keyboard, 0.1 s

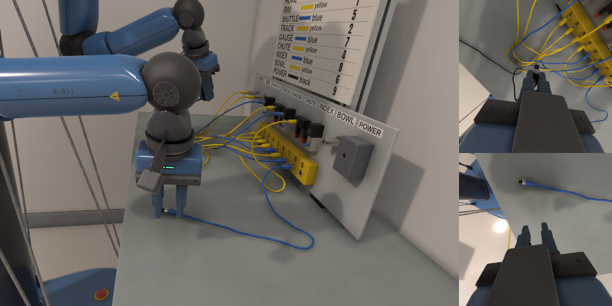R -71 280 406, -2 98 20, 99 0 12, 26. L -49 161 820, 24 90 36, 82 1 -57, 13. Base. Camera 362, 4 38 92, 99 -12 0

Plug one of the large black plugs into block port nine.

R> a1 w6 q4 L> d9 f5 s21 e3 x12
